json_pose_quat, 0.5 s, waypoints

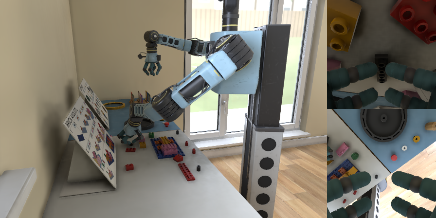R 421 -340 317, 0 0 -100, -34 -94 0, 22, tips 19 -19 109, 19 19 109, -19 20 109, -19 -20 109. L 517 -101 12, 32 -34 -88, 73 68 0, 8, tips 19 12 109, 19 -12 109, -19 -12 109, -19 12 109. Base. Camera 211 1041 511, 10 -96 -27, -99 -10 -1
{"right": {"position": [0.421, -0.340, 0.317], "rotation": [0.002, 0.985, -0.172, -0.002], "gripper": 0.022, "thumb": [0.019, -0.019, 0.109], "index": [0.019, 0.019, 0.109], "middle": [-0.019, 0.020, 0.109], "ring": [-0.019, -0.020, 0.109]}, "left": {"position": [0.517, -0.101, 0.012], "rotation": [0.222, 0.389, 0.889, -0.097], "gripper": 0.008, "thumb": [0.019, 0.012, 0.109], "index": [0.019, -0.012, 0.109], "middle": [-0.019, -0.012, 0.109], "ring": [-0.019, 0.012, 0.109]}, "base": [0.000, 0.000, 0.000]}

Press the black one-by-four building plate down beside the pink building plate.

{"right": {"thumb": [0.019, -0.019, 0.108], "middle": [-0.019, 0.019, 0.109]}, "left": {"position": [0.518, -0.100, 0.047], "gripper": 0.028, "thumb": [0.019, 0.022, 0.109], "index": [0.019, -0.022, 0.109], "middle": [-0.019, -0.022, 0.109], "ring": [-0.019, 0.022, 0.109]}}
